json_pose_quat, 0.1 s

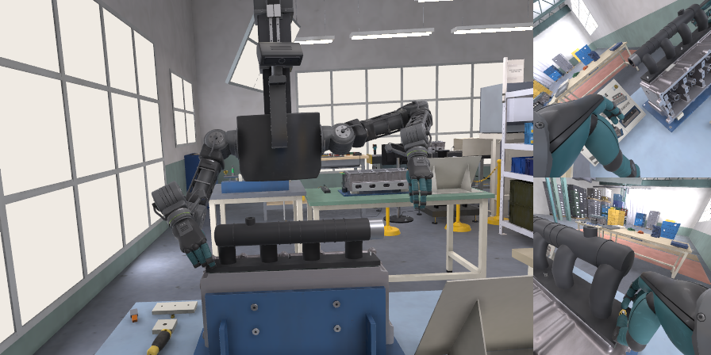R 648 -195 250, -8 41 -91, 97 26 3, 4, tips 17 32 104, 19 60 107, 6 43 66, -10 41 58. L 431 397 348, 0 -1 -100, -99 17 0, 80, tips 15 1 124, 23 -95 125, 6 -95 126, -10 -40 66. Base. Camera 1544 -36 583, -99 -1 -12, -1 100 -5
{"right": {"position": [0.648, -0.195, 0.250], "rotation": [0.158, -0.593, -0.777, -0.141], "gripper": 0.004, "thumb": [0.017, 0.032, 0.104], "index": [0.019, 0.060, 0.107], "middle": [0.006, 0.043, 0.066], "ring": [-0.010, 0.041, 0.058]}, "left": {"position": [0.431, 0.397, 0.348], "rotation": [0.002, 0.644, -0.765, 0.003], "gripper": 0.080, "thumb": [0.015, 0.001, 0.124], "index": [0.023, -0.095, 0.125], "middle": [0.006, -0.095, 0.126], "ring": [-0.010, -0.040, 0.066]}, "base": [0.000, 0.000, 0.000]}

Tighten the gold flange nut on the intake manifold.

{"right": {"position": [0.647, -0.194, 0.248], "rotation": [0.189, -0.491, -0.839, -0.138], "gripper": 0.002, "thumb": [0.017, 0.032, 0.106], "index": [0.018, 0.056, 0.108], "middle": [0.006, 0.043, 0.074], "ring": [-0.010, 0.040, 0.067]}, "left": {"middle": [0.006, -0.095, 0.125]}}
